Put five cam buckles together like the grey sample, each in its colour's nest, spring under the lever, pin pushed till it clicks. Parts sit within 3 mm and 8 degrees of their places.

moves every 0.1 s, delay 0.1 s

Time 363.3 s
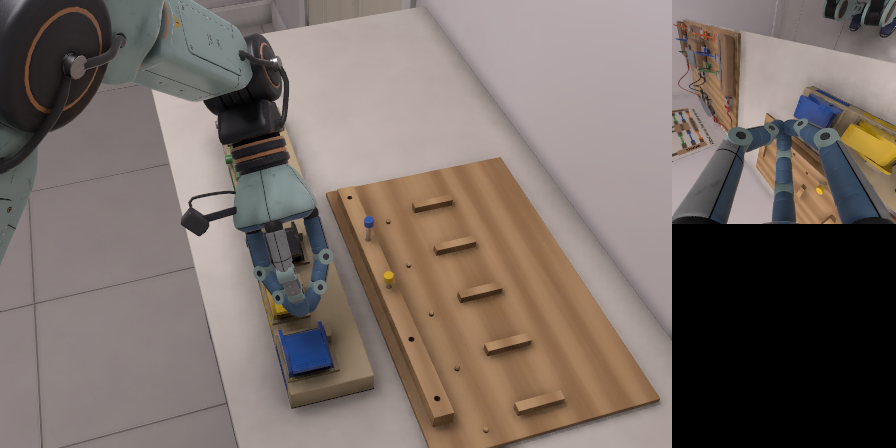C546 R490666378530569434504568573000t500493647i506504647m494504647e447568356

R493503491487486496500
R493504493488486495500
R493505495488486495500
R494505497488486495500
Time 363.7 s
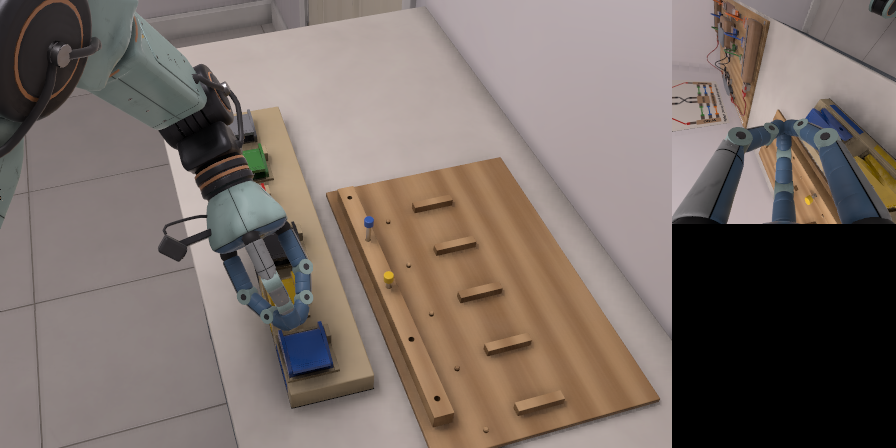C546 R487668374551551431494582557000t500493647i506504647m494504647e443570360

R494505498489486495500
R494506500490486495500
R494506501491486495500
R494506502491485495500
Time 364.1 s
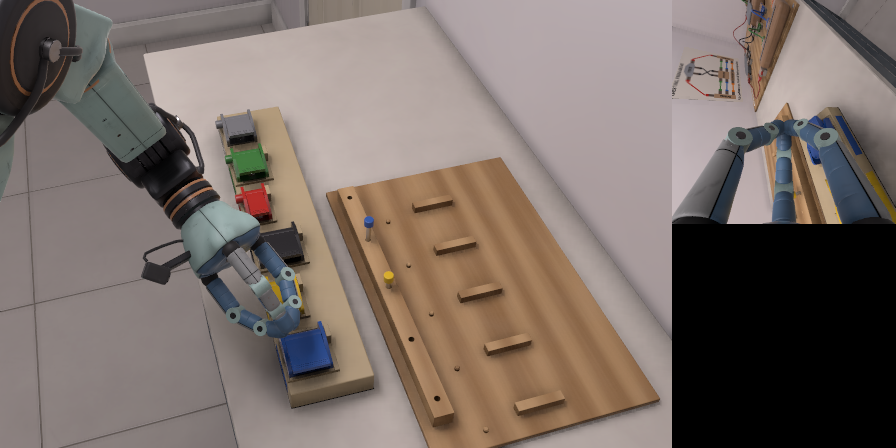C546 R486669374567539437490589544000t500493647i506504647m494504647e438573366

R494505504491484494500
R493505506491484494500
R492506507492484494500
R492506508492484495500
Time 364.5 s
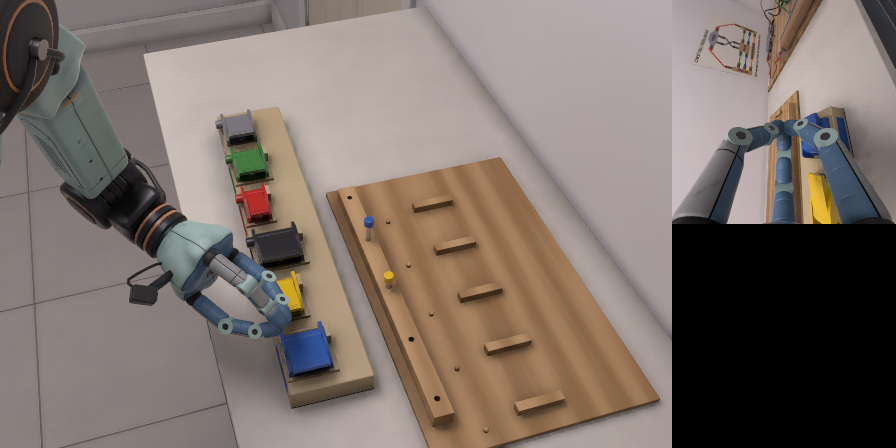C546 R483671377583525451490595530000t500493647i506504647m494504647e433577371

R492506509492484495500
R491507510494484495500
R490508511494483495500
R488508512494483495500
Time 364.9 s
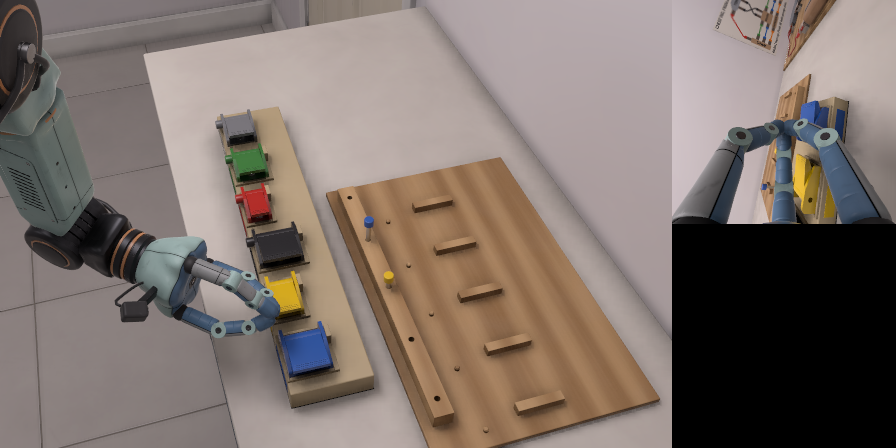C546 R480674382595513471491598517000t500493647i506504647m494504647e428582376

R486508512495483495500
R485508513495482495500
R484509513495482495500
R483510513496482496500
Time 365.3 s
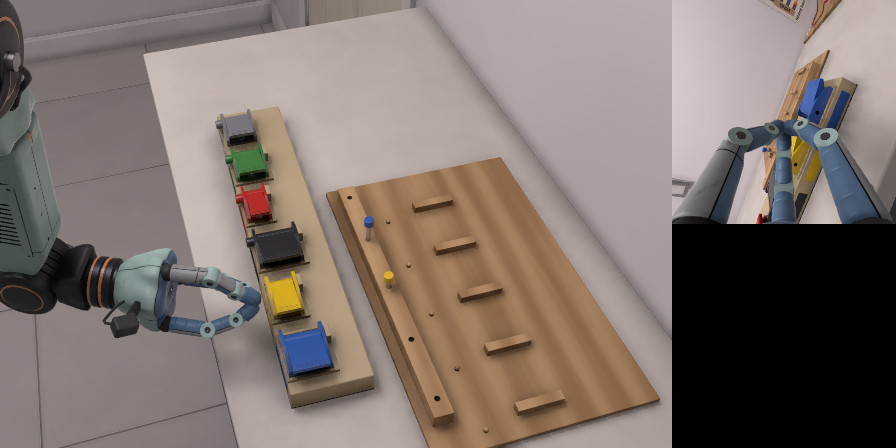C546 R473677388600504496496600508000t500493647i506504647m494504647e421589380

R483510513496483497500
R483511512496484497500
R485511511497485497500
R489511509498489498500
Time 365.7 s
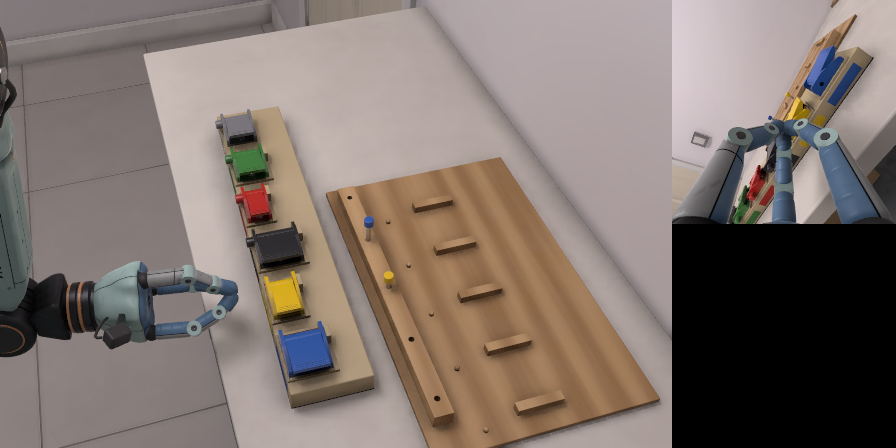C546 R466682394598500520499600501000t500493647i506504647m494504647e416595384

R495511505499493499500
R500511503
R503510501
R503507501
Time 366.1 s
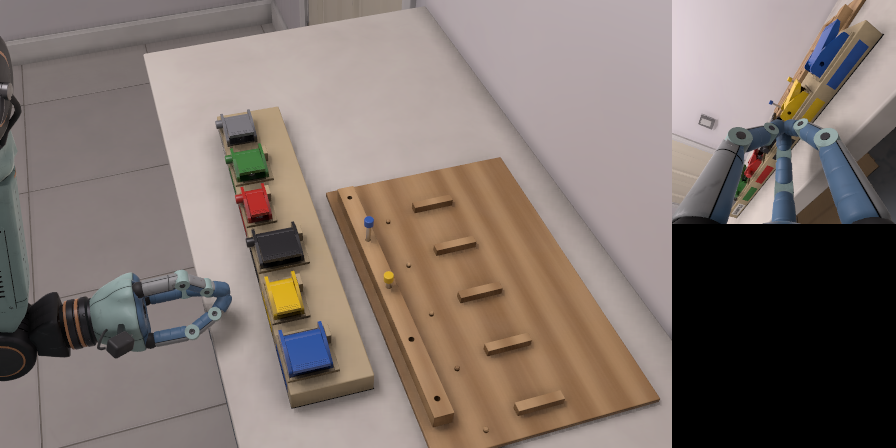C546 R465686396597499526500600501000t500493647i506504647m494504647e416601386

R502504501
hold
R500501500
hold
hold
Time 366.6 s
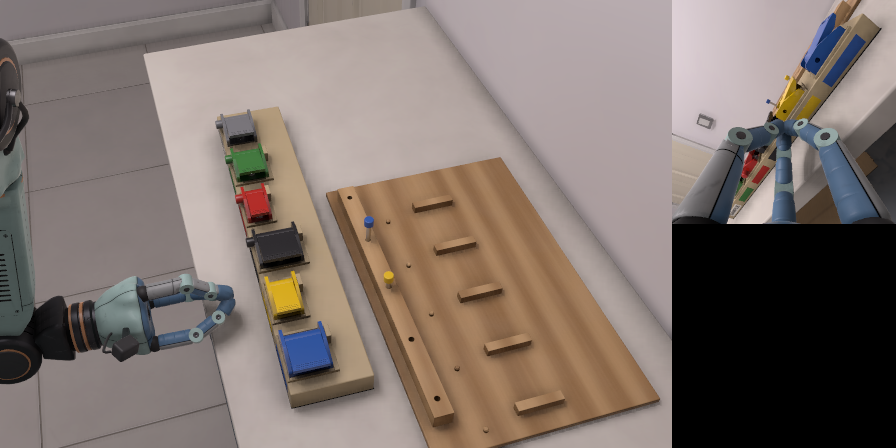C546 R465688396596500526500600501000t500493647i506504647m494504647e416602386

R500497500
R500494500t500504497i494496495m506496495
R500489499t500494499i504502498m496502498
R501484497500502500500t500488500i511506500m490506500
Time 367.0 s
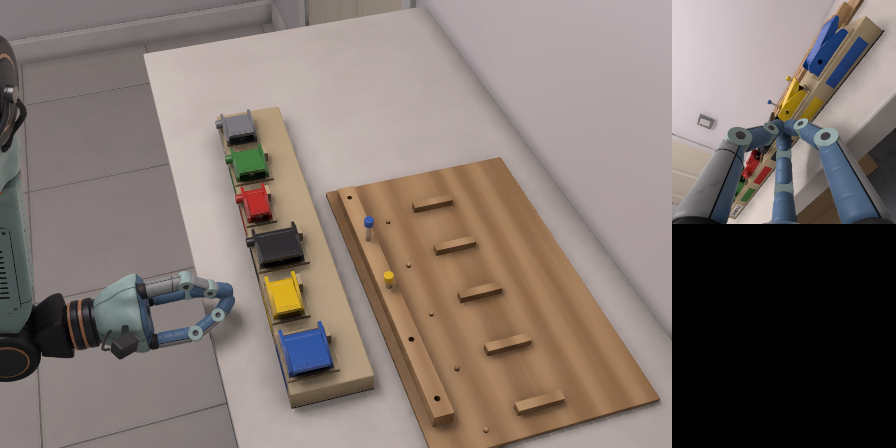C546 R465685396596500526500600501000t500492646i507504646m493504646e416599385

R505482494501506501500t500488501i511506501m489506501
R511482492502511502500
R517483488503516503500t500497500
R521485485504520504500m499501500
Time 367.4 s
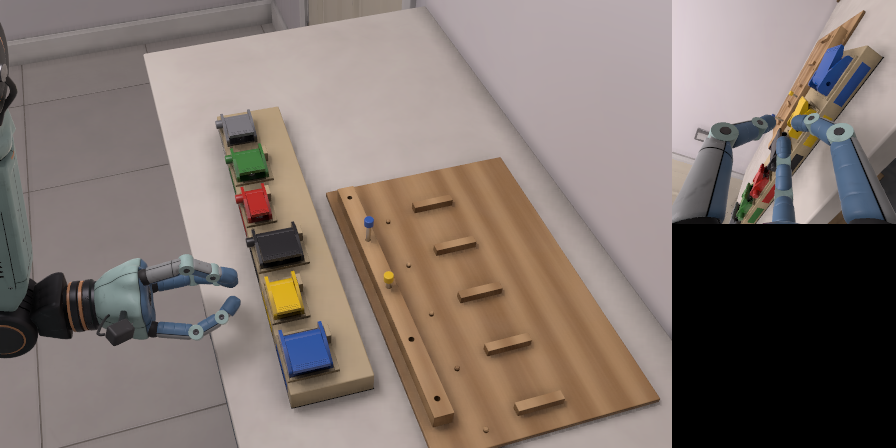C546 R470677392599502511497600503024t500480647i517510647m483509647e419590381

R522486482506523505500
R522486481507524506500
R520486481507524507500
R518487483507523507500
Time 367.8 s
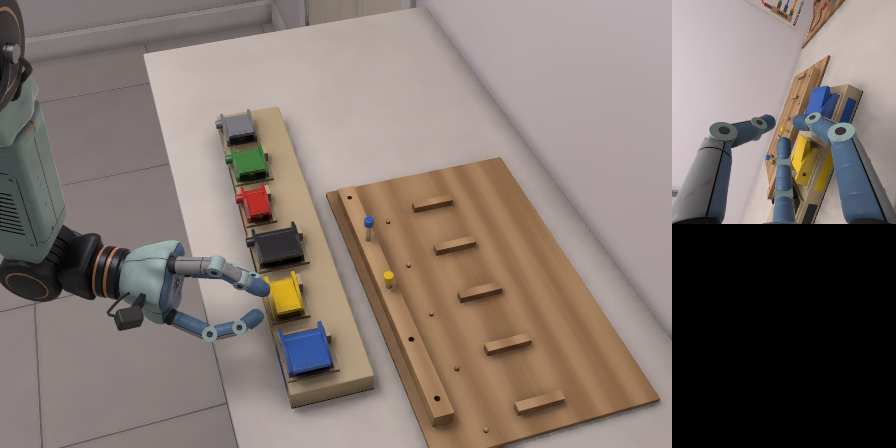C546 R479672383597512477492599515024t500480647i518510647m483510647e427581375

R515488485508523507500
R514490486509523507500
R511491489510522507500
R509493491510521507500
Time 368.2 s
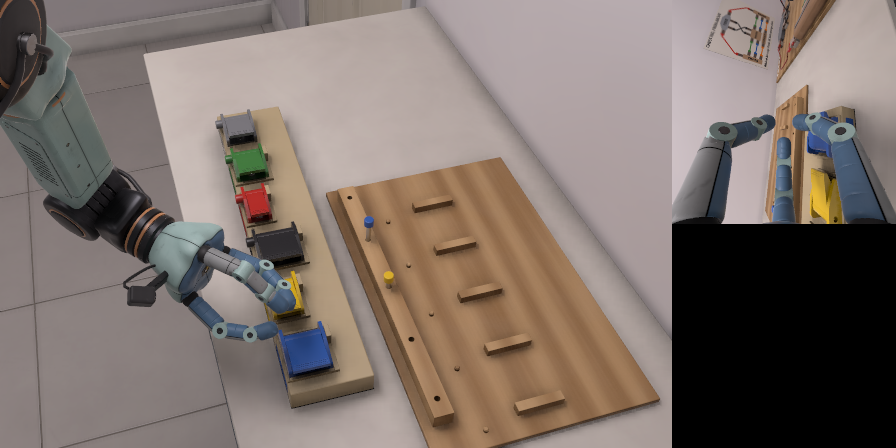C546 R485668376582527449489594532024t500480647i518510647m483510647e434574368

R508494493511520507500
R508495495512520507500
R508497498513520508500
R507497501514520507500
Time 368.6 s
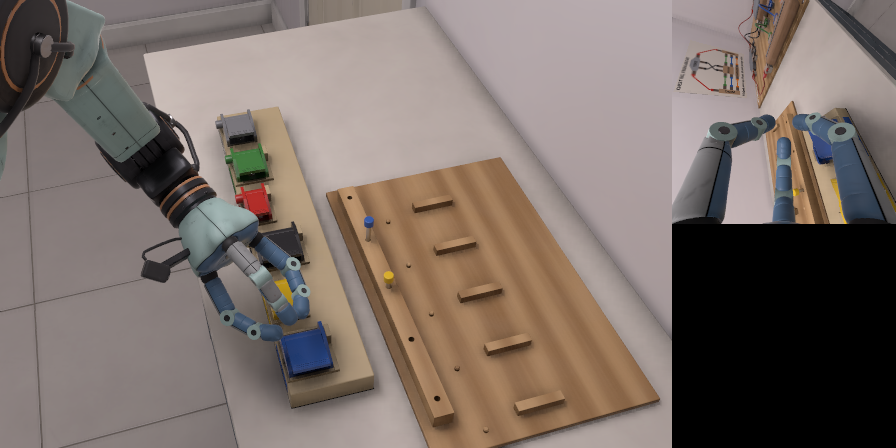C546 R488666374559545434491586551024t500480647i518510647m483510647e441570362

R508498505515520507500
R508498508516519506500
R509499510516518506500
R510499512517517506500
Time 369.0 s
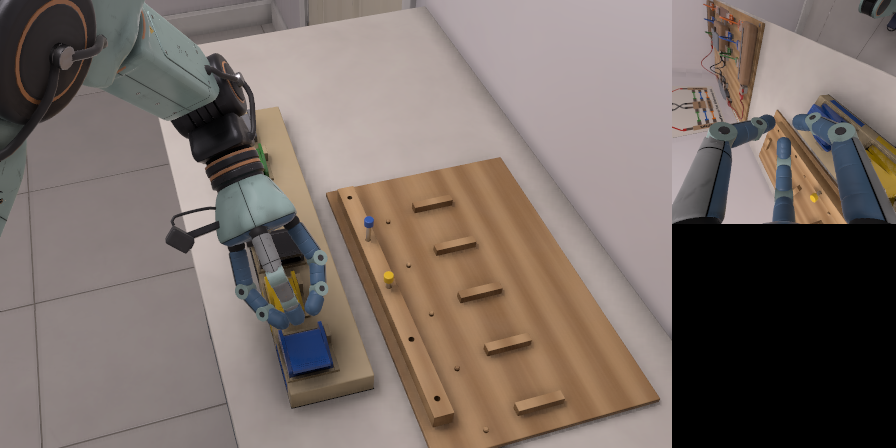C546 R490666377534566433501571570024t500480647i518510647m483510647e447568357

R512499514518517505500
R514500517518517504500
R517503519518517503500
R519506521519516503500
